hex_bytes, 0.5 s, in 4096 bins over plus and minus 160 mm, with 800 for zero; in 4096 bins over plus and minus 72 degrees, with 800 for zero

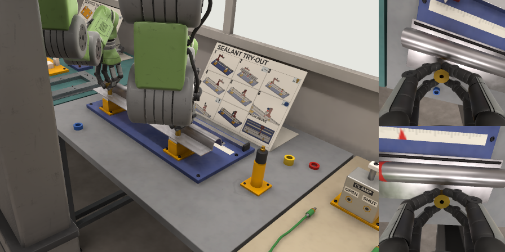R -8 566 1016, 0 100 0, 75 0 -67, 4, tips 19 -10 145, 18 10 145, -18 10 145, -18 -10 146. L -282 566 1307, 0 100 1, 86 0 -51, 0, tips 19 7 144, 18 -9 145, -18 -12 145, -18 11 146. Base. Camera 693, 2 49 87, 100 -5 0

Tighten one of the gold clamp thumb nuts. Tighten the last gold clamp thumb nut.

8008008007FD7F7849FFF8098197F48007F67F28008017FF80080F7F08077F77F78037FA831FFF800800800800800800800800800800800800800800800
